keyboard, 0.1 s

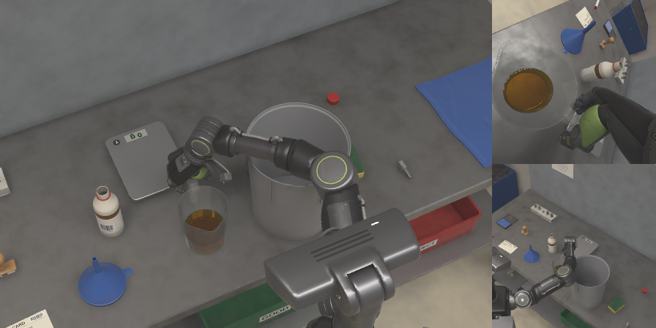R -123 1504 1051, 28 90 34, -91 36 -21, 48, tips 16 18 113, 25 82 114, 6 82 114, -11 83 111, -28 84 97. Camera 1637, 0 81 59, 100 0 0

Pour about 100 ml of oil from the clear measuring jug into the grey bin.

-
